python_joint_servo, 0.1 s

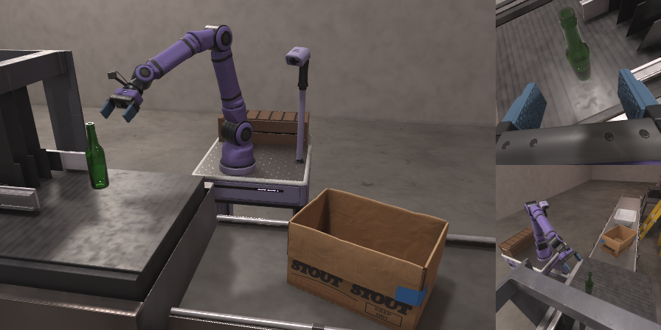R joints 35 8 5 102 40 17 -46, 824 -377 224, 81 -24 -54, -29 -96 0, 94. Camera 2121 341 654, -90 -17 -41, -18 98 -1
arm.servo_j([0.607, 0.146, 0.082, 1.778, 0.698, 0.295, -0.810])
arm.gripper.move(0.094)

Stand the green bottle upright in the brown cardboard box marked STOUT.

arm.servo_j([0.601, 0.156, 0.079, 1.767, 0.689, 0.294, -0.800])
